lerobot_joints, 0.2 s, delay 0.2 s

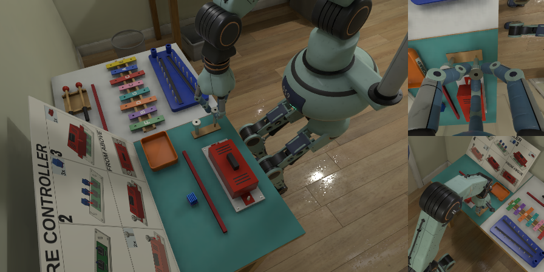R joints -15 12 115 -4 43 -131, 389 105 884, 0 0 -100, -85 53 0, 19, tips 0 -18 147, 16 9 147, -15 8 146. Torso joints 185. Camera 573 555 1420, -19 -56 -81, -94 33 -1
{"j1.pos": -14.7, "j2.pos": 11.6, "j3.pos": 115.0, "j4.pos": -3.9, "j5.pos": 42.9, "j6.pos": -131.0, "grip.pos": 14, "thumb_x.pos": 0.0, "thumb_y.pos": -17.6, "thumb_z.pos": 146.7, "index_x.pos": 15.8, "index_y.pos": 8.9, "index_z.pos": 146.8, "middle_x.pos": -15.2, "middle_y.pos": 8.5, "middle_z.pos": 146.4, "t1.pos": 184.5}

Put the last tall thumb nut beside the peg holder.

{"j1.pos": -14.7, "j2.pos": 11.8, "j3.pos": 115.5, "j4.pos": -3.9, "j5.pos": 42.2, "j6.pos": -130.9, "grip.pos": 3, "thumb_x.pos": 1.0, "thumb_y.pos": -7.4, "thumb_z.pos": 142.5, "index_x.pos": 3.4, "index_y.pos": -0.1, "index_z.pos": 139.9, "middle_x.pos": -4.3, "middle_y.pos": 2.8, "middle_z.pos": 141.0, "t1.pos": 184.5}
